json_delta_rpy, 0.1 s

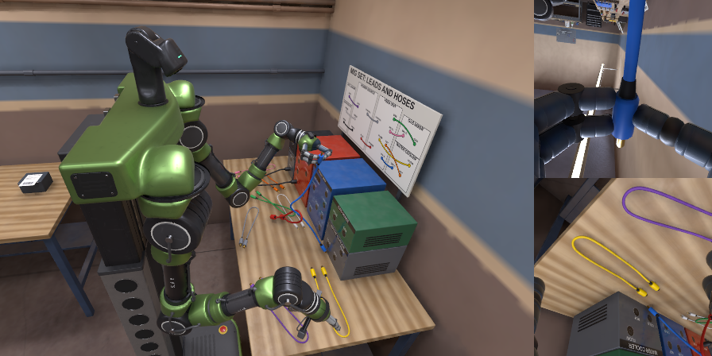R 432 -266 222, 24 30 -93, -78 62 0, 126, tips 0 -75 145, 12 74 147, -12 74 147. L 557 140 531, 7 -99 -12, 100 7 -3, 11, tips 0 15 127, 12 -13 130, -12 -13 130. Base. Camera 156 -703 1061, 19 80 -56, 98 -20 4

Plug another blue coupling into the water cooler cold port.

{"left": {"position": {"x": 0.3, "y": 2.1, "z": 7.0}, "rotation": {"roll": -0.6, "pitch": -0.5, "yaw": 0.2}, "grip": 0.00}}
